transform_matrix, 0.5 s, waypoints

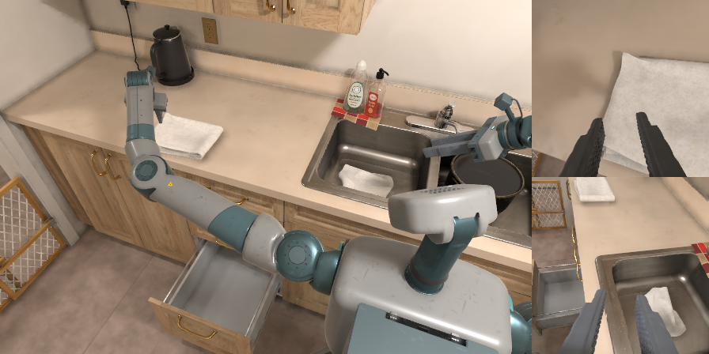R 445 16 1207, 26 72 -64, 94 -34 0, 36. L 494 945 1022, 39 31 -86, 38 -91 -15, 40. Camera -374 130 1834, 65 28 -71, 38 -93 -2
right matrix: 0.216 0.941 0.259 0.445 0.603 -0.337 0.723 0.016 0.768 0.001 -0.640 1.207; gripper: 0.036
left matrix: 0.834 0.385 0.395 0.494 0.272 -0.910 0.312 0.945 0.479 -0.153 -0.864 1.022; gripper: 0.040

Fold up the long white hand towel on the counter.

right matrix: 0.215 0.941 0.260 0.445 0.603 -0.337 0.723 0.016 0.768 0.001 -0.640 1.207
left matrix: 0.899 0.173 0.402 0.468 0.085 -0.970 0.226 0.944 0.429 -0.169 -0.887 1.027
